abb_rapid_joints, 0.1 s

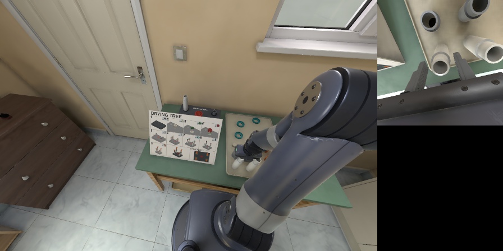R joints 14 25 123 5 24 -19, 360 -68 123, 14 0 -99, 1 -100 0, 52. Torso joints 508. Base. Head 10 51. Camera 16 166 769, 63 11 -77, 17 -99 0
MoveAbsJ [14.2,24.9,123.3,4.8,24.1,-18.7], vmax, fine, tool0;
g_MoveTo 51.9;
Set_torso [508.5];
Set_base [0.0,0.0,0.0];
Set_head [9.7,50.6];

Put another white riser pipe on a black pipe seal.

MoveAbsJ [14.2,29.9,123.9,6.1,18.5,-20.1], vmax, fine, tool0;
Set_base [0.0,0.1,0.0];
